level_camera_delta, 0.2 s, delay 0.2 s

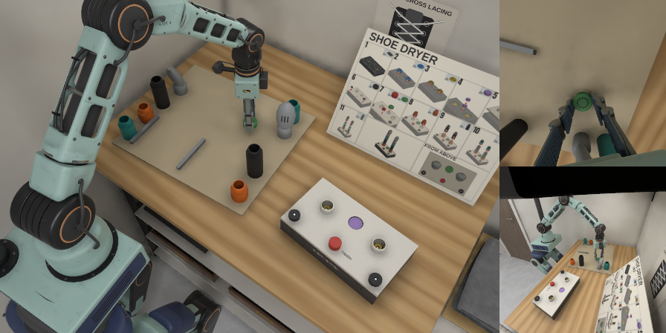R -32 911 841, 0 100 0, 7 0 100, 41. Base. Camera 1746, -3 81 59, 100 4 0

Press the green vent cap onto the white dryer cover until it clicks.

R500495500500500500489 B500500500
